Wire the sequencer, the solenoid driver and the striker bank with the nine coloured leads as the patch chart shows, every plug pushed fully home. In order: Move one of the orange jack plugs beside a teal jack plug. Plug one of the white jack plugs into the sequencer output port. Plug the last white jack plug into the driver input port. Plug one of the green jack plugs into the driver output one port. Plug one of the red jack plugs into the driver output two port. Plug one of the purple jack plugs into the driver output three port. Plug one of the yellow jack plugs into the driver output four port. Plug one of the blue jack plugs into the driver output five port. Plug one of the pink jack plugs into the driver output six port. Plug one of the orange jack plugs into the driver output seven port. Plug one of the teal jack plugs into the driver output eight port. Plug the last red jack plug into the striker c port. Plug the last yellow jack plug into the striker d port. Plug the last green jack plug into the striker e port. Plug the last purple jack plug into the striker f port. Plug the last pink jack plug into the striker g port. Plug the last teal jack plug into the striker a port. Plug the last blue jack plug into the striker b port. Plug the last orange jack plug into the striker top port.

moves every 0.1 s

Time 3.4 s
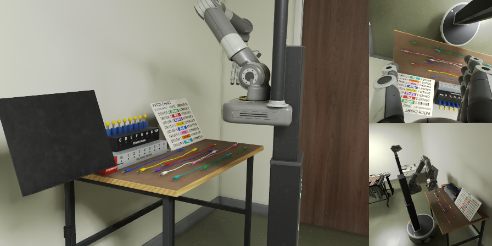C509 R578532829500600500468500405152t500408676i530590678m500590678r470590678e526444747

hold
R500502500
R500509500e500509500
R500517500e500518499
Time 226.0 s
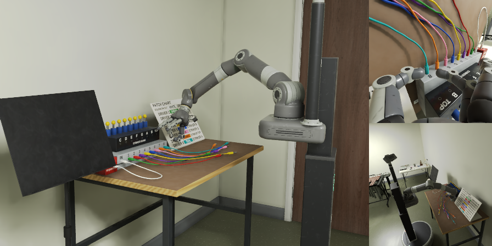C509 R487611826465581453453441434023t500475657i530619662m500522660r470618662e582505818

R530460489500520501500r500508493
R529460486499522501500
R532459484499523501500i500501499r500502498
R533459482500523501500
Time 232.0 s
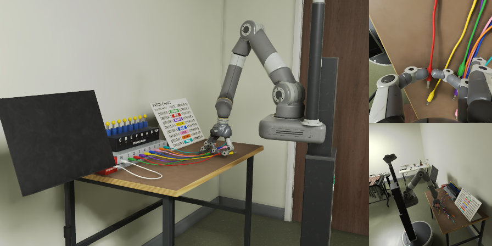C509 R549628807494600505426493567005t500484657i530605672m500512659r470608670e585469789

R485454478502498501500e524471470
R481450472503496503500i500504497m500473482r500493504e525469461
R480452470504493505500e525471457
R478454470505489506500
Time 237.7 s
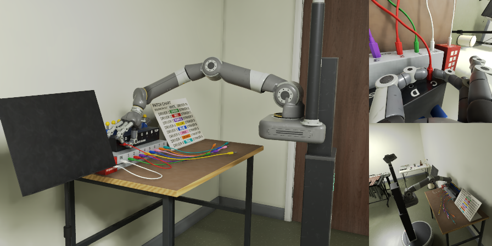C509 R426608762470581450459442430012t500480657i530600675m500516660r470595676e537515777

R509486507t500495500i500520487m500507500r500522488
R520481508499503500500r500519488
R531480508499505501500t500500501i500507494r500515489
R538479508499508501500i500508493r500510492
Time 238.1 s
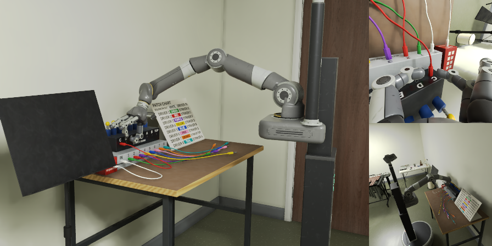C509 R435601765467581451457441432024t500475657i530618663m500522660r470617663e544502781

R539479507498512501500
R539481508498514500500r500503497
R542479509498517500500
R546477511498519501500i500501499r500501499e548453496
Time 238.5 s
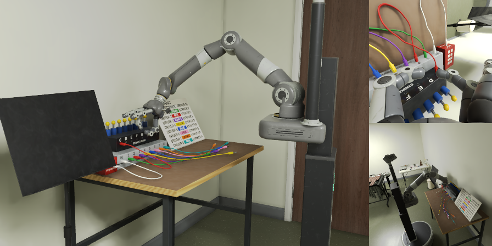C509 R452592769456579457444438445024t500475658i530624658m500522660r470623658e563480784

R550475513498520502500i500501499e552455492
R552476515498520502500
R552477517498520501500
R551477518499520501500
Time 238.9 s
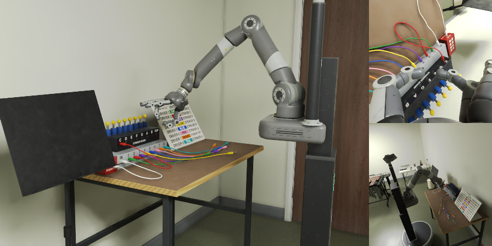C509 R474580776441576472432435466024t500475658i530625657m500523660r470624657e587462780

R551479518499520501500
R551481520499520501500
R550483522500520500500
R550486523500520498500
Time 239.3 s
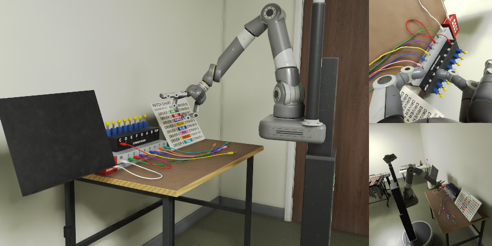C509 R497572786434575492426434490024t500475658i530625657m500523660r470624657e607450765

R545491522500519495500
R538495521499517492500
R534497520499515490500
R532501519498515489500
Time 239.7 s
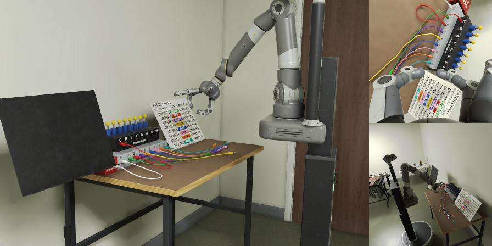C509 R516569796442581508420442511024t500475658i530625657m500523660r470624657e613446745

R531504519498515489500
R530505520497515489500
R531508521496515488500
R532514522495517487500
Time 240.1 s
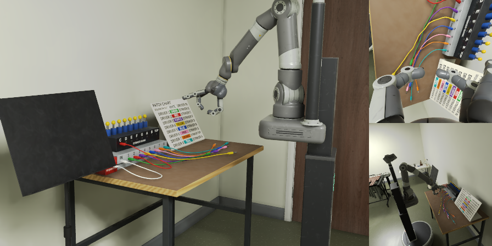C509 R530572804459590516417456533024t500475658i530625657m500523660r470624657e614445743

R533519524494518487500
R535525526492520486500e491504532
R537531527491522486500
R535539526491523487500
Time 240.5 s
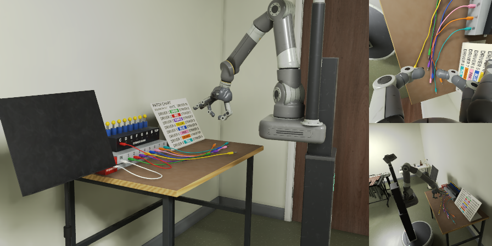C509 R546583814481597514425477562024t500475658i530625657m500523660r470624657e610447756

R533543525491523489500
R530546522494521493500
R527549519497519496500
R523550515499515498500
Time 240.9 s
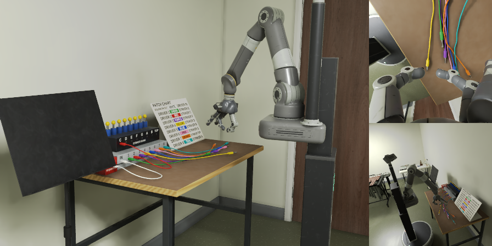C509 R560603824494600506447492585024t500475658i530625657m500523660r470624657e603455776

R519547513500511498500
R512537508500506499500
R506525504
R503512502
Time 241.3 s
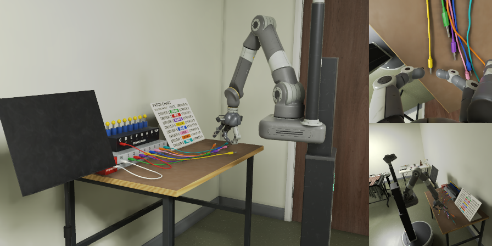C509 R566619827496600506457493590024t500475658i530625657m500523660r470624657e598463788

R500503501
hold
hold
R500509501500498499500
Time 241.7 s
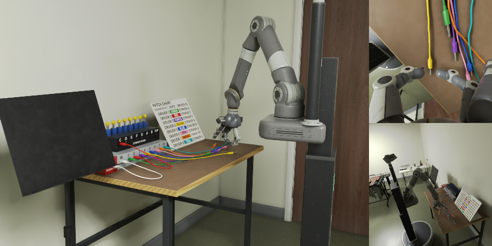C509 R566620828496600506456493590024t500475658i530625657m500523660r470624657e597463788

R499518500500496499500
R499523500500496500500
R500522500500496500500
R500519500
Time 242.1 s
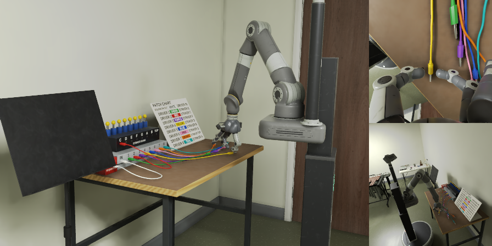C509 R565629828497600506451493587024t500475658i530625657m500523660r470624657e592469794

R500516500t500504500m500496500
R500511500t500505500m500495500
R500507500t500505500
Rt500504500m500495500
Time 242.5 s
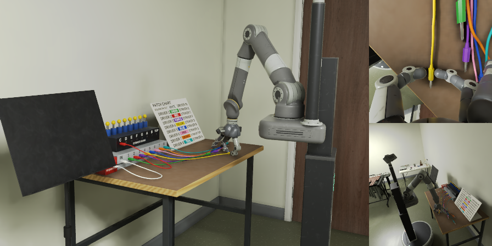C509 R565634828497600506451494587016t500479658i530625657m500518660r470624657e590473797

Rm500495500
Rt500503500m500495500
Rt500503500m500495500
Rt500501499i500499501m500496498
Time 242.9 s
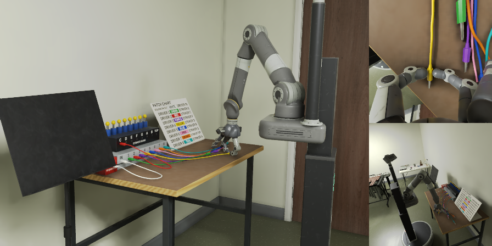C509 R565634828497600506451493587009t500482658i530625657m500514660r470624657e590473797

R500500500t500507496i500494505m500486492r500495505
R498491498t500513492i500493506m500477484r500493506
R494479496501499501500t500515490i500492506m500475482r500493506
R486463490501498501500t500517490i500492506m500475483r500492506
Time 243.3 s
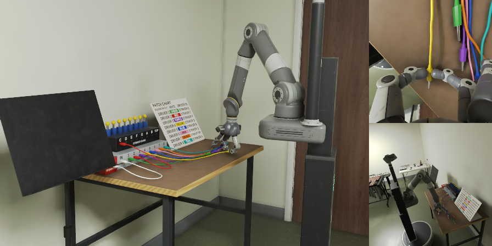C509 R564630827496600507450492586005t500483656i530618662m500512658r470619662e591469794

R480452482501496501500i500492506m500475484r500492506
R475448478504492502500t500516491i500492505r500492506
R473449474506487503500i500492505r500492505
R472452472506482504500i500492505r500492505
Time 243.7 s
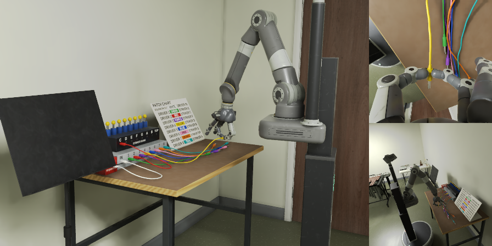C509 R554608818492599512440485579005t500484657i530608669m500512659r470610669e597455774

R471454472506480506500i500492505r500493504
R469457471505479507500i500492505r500493504
R467460469505478506500i500492504
R464463468504478507500
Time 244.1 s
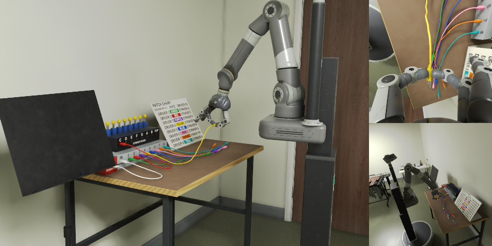C509 R540589805478596517421473554005t500484657i530599675m500512659r470601674e607448756

R461466467503478508500r500497501
R459470467503477509500i500497501
R456475466502476509500r500497501
R453480467501476509500r500496501
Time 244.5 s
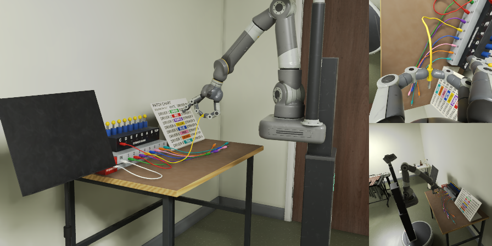C509 R522575790462592511411460523005t500484657i530595676m500512659r470598675e611446745

R450485468501476510500
R448492469500476510500e489505530
R447498471499476510500e484509546
R445505475497475510500e476515554
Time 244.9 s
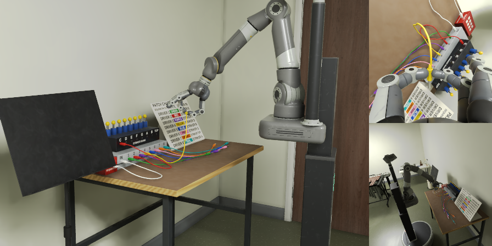C509 R500571776449586496415449490005t500484657i530594676m500512659r470594676e607448755

R445511476497475509500e466522555
R447518480498476506500e459529553
R449523484498477503500e455535549
R451527489498477502500e451541543
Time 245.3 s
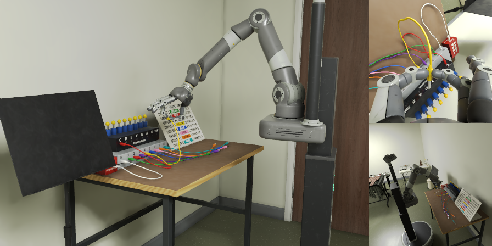C509 R477578766448581474428442462005t500484657i530594676m500512659r470594676e589459776

R451531492499476501500
R453536495500476501500e444550524
R455539498500476500500e441551508
R458539500500478500500e444554501
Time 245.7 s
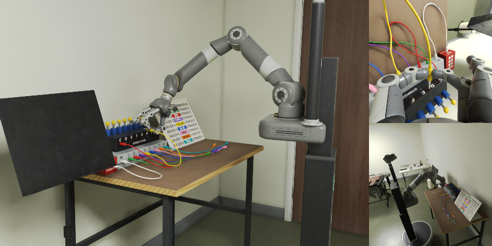C509 R457593763462581456447442439005t500484657i530594676m500512659r470594676e564480786

R460539504500482501500e452558502
R468533507501489501500e464551503
R478523507501496500500e479534501
R488511505e490518500
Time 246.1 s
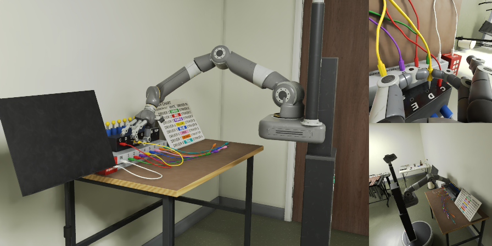C509 R443607765472582449459442429005t500484657i530594676m500512659r470594676e547502786

R495504503e497506500
R499500501500500501500e500499499
R500499500500500501500e501498500
hold
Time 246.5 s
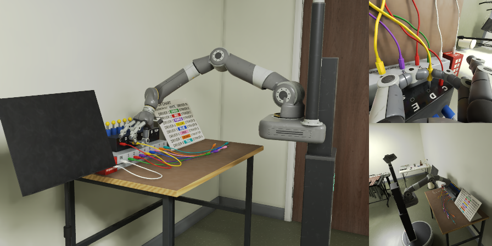C509 R441608766471581450460442429005t500484657i530594676m500512659r470594676e546504786

hold
R500500500
R498501501
R496501503
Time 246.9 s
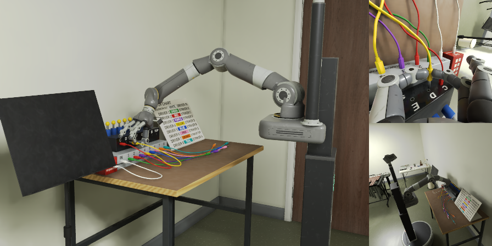C509 R441608766471581450459442430005t500484657i530594676m500512659r470594676e546504786

R494501504
R492501505
R491500506
R490499507
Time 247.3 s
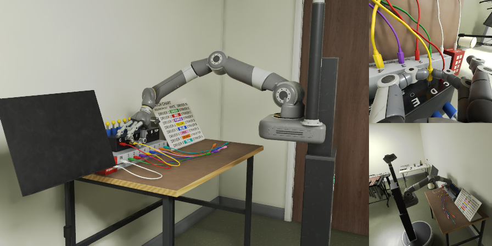C509 R437608769471581450459442430005t500484657i530594676m500512659r470594676e544508786

R490500507
R489500507
R489499508
R489499508
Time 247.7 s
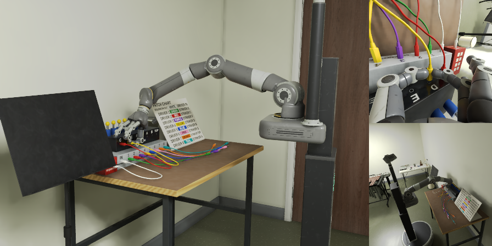C509 R434609770471581449459442430005t500484657i530594676m500512659r470594676e542513785

R489499509
R491500507
R494499505
hold
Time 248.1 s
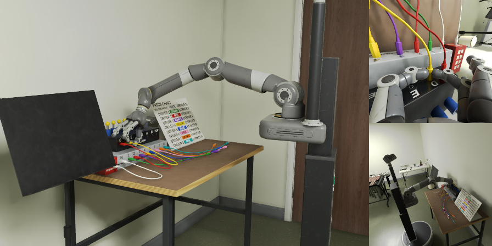C509 R432609771471581449459442430005t500484657i530594676m500512659r470594676e540516784

hold
R499499502t500508496m500486492
R502498500t500499500m500499500
R502498500t500498500m500501500
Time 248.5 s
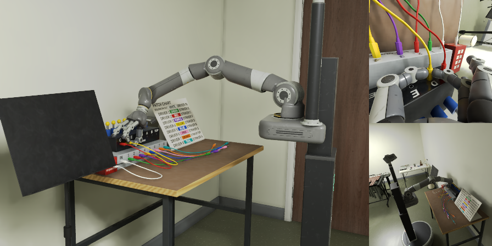C509 R432608771470581450459442430007t500482657i530594676m500513660r470594676e541514785

R501499500t500497499m500502499
Rt500497499m500503499
R501499500t500492501i500509496m500509500r500509496
R504492504t500495501i500519489r500519490
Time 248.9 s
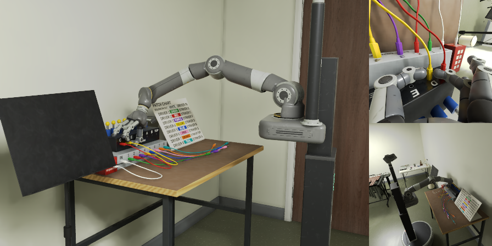C509 R433608772471581450459442430018t500478657i530599675m500519660r470599674e541513785

R509485508500501500500i500520489r500518490
R521479508500503501500i500518488r500516489
R533476506499506501500i500513490r500513490
R539475506499509501500i500509493
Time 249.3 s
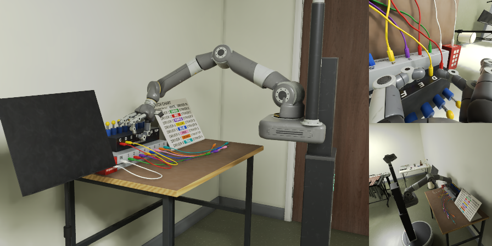C509 R443598775466581452455441433024t500476657i530620661m500523660r470619661e550500789

R540476505499513501500
R540477505499516501500r500504497
R544475505499517502500i500501499
R549473506500519502500
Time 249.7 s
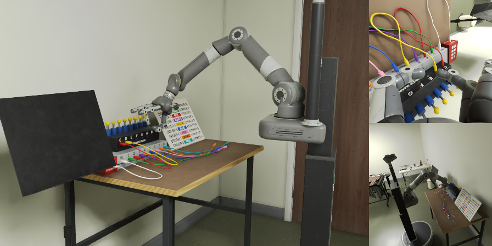C509 R462587778452579462442438447024t500476658i530624657m500523660r470624657e570478789

R552473507500520502500
R553473507500520502500
R553475509499519501500
R552477510499519501500e547467463
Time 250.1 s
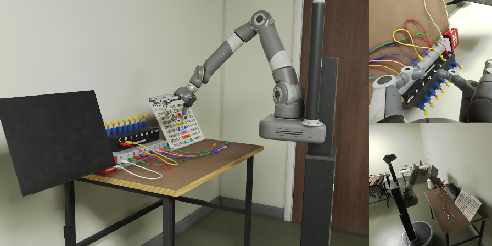C509 R485576782440577479430436467024t500476658i530625657m500523660r470625657e595459780

R549480511500519500500e540471454
R546482511501518499500
R544485513501517497500
R541490515500518493500
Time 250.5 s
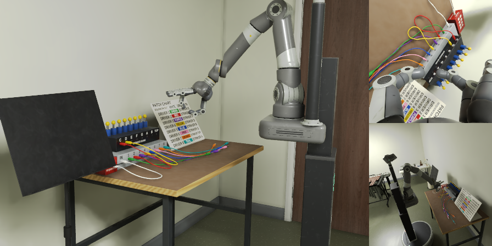C509 R506568789438579498422439488024t500476658i530625657m500523660r470625657e610448757

R538493517500518490500
R534496518499517489500
R529502518498516489500
R524507519498515489500
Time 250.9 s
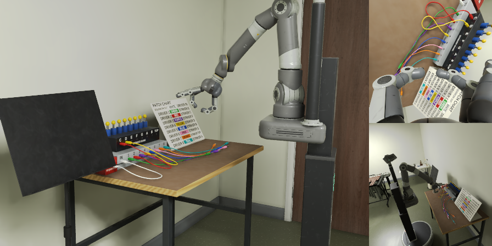C509 R520568797452587511413451511024t500476658i530625657m500523660r470625657e613445742

R522509520497515488500
R520514520496516488500
R517520522496516489500
R514524522495516489500e486506533
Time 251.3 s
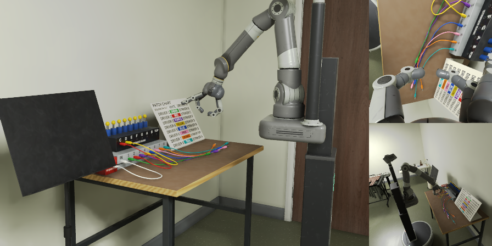C509 R529576806470594515412467535024t500476658i530625657m500523660r470625657e612446750

R512533525494518488500e477510541
R510544527492521487500
R507553528491520488500
R504557524492516490500
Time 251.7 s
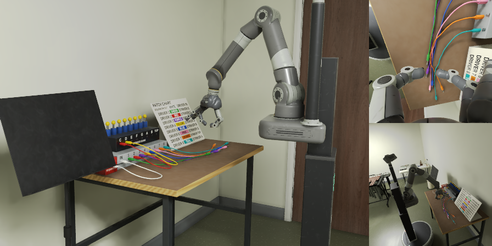C509 R534596817490599507423487562024t500476658i530625657m500523660r470625657e600453771

R502557517495511494500
R501554512498507497500
R500545508
R499533505
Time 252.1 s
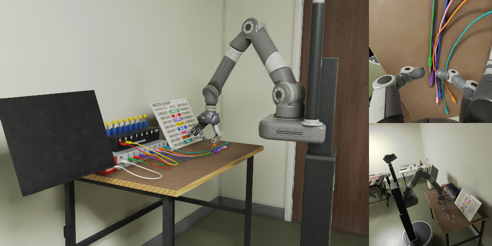C509 R534617821495600504429493570024t500476658i530625657m500523660r470625657e587466787

R500518502501500500500
R500506500
hold
hold
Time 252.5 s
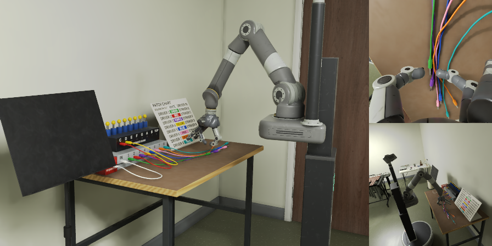C509 R534620821495600505429493570024t500476658i530625657m500523660r470625657e584469789

R505507503
R509514505
R508519505
R505521503
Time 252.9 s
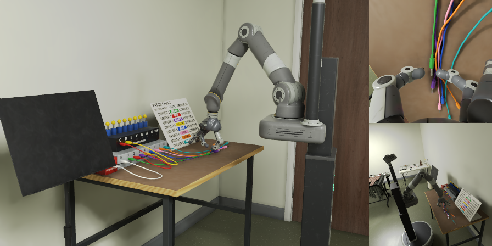C509 R537627823495600504429493570024t500476658i530625657m500523660r470625657e583471792

R502519501
R501514500
R504507496
R508503491
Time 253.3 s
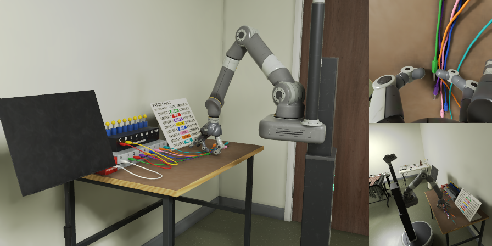C509 R539632822495600505429493570024t500476658i530625657m500523660r470625657e580475794

R510501490
R510502490
R510502490
R508499491
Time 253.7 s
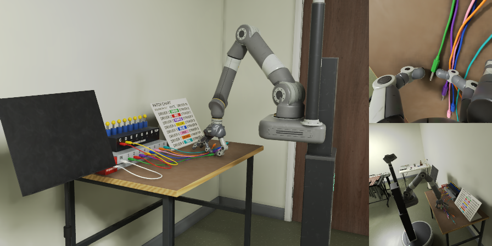C509 R543632818495600505429493570024t500476658i530625657m500523660r470625657e580473792

R502489494500504500500
R496480498500508500500
R492479497500508500500
R491484495500506499500
